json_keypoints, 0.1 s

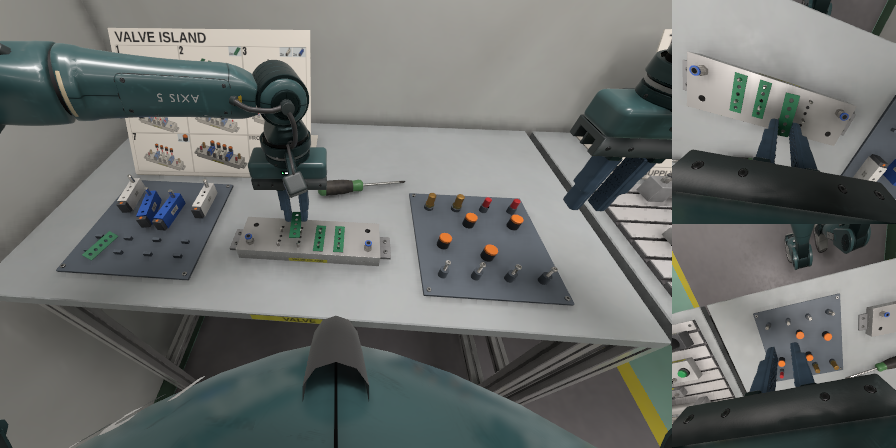R 363 -306 191, 0 0 -100, 7 100 0, 20. L 459 70 66, -1 0 -100, 0 100 0, 17. Base. Head 0 48. Camera 108 0 429, 67 0 -74, 0 -100 0
{"right": {"points": [363.5, -306.5, 311.1, 361.9, -326.2, 191.1, 364.6, -286.7, 191.1]}, "left": {"points": [460.2, 69.1, 186.1, 459.4, 88.0, 66.2, 459.6, 51.0, 66.1]}, "base": [0.0, 0.0, 0.000], "head": [0.000, 0.838]}

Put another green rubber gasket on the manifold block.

{"right": {"points": [363.6, -306.2, 311.5, 362.0, -325.9, 191.5, 364.7, -286.3, 191.5]}, "left": {"points": [458.2, 65.2, 172.1, 458.5, 80.7, 52.1, 456.4, 48.5, 52.2]}, "base": [0.0, 0.2, 0.000]}
